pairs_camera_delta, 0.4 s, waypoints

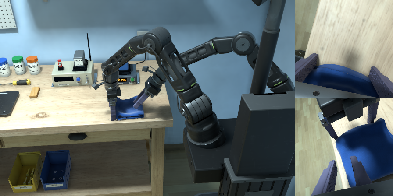R -54 28 1548, -61 68 40, 1 -50 87, 31. L -182 68 1623, -2 82 57, -18 -56 81, 110. Camera 994, -1 -82 -57

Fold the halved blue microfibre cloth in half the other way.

R: position x=-17 y=+48 z=+27 rotation rx=+5.4 ry=-4.5 rz=-3.1 grip=-5 | L: position x=+0 y=+0 z=+0
